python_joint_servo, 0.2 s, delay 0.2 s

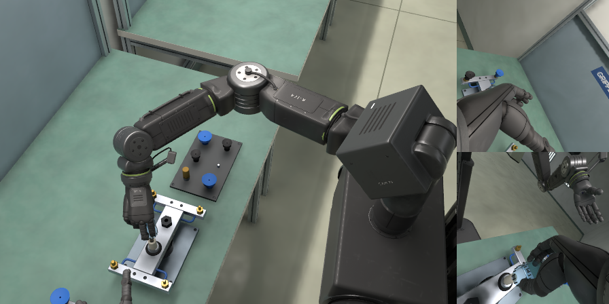R joints 85 29 -88 82 118 -70 -64, 509 -35 992, 1 0 -100, -34 94 0, 29, tips 12 17 104, 19 58 105, 5 60 105, -9 36 47, -18 35 43. L joints 19 55 -15 142 27 -63 149, 498 177 1137, 63 -77 -6, -69 -60 41, 81, tips 13 10 103, 18 -89 104, 3 -89 105, -11 -90 102, -24 -88 86. Torso joints 738. Base. Camera 219 430 1942, 14 -59 -79, -97 -24 1
right.servo_j([1.487, 0.507, -1.534, 1.424, 2.063, -1.226, -1.109])
right.gripper.move(0.029)
right.move_thumb(0.012, 0.017, 0.104)
right.move_index(0.019, 0.058, 0.105)
right.move_middle(0.005, 0.060, 0.105)
right.move_ring(-0.009, 0.036, 0.047)
right.move_little(-0.018, 0.035, 0.043)
left.servo_j([0.340, 0.959, -0.260, 2.481, 0.473, -1.091, 2.603])
left.gripper.move(0.081)
left.move_thumb(0.013, 0.010, 0.103)
left.move_index(0.018, -0.089, 0.104)
left.move_middle(0.003, -0.089, 0.105)
left.move_ring(-0.011, -0.090, 0.102)
left.move_little(-0.024, -0.088, 0.086)
torso.move(0.738)
base.move(0.000, 0.000, 0.000)

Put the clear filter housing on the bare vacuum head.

right.servo_j([1.487, 0.503, -1.534, 1.420, 2.063, -1.227, -1.110])
right.gripper.move(0.015)
right.move_thumb(0.012, 0.029, 0.102)
right.move_index(0.019, 0.054, 0.104)
right.move_middle(0.005, 0.053, 0.103)
left.servo_j([0.340, 0.960, -0.260, 2.479, 0.474, -1.090, 2.602])
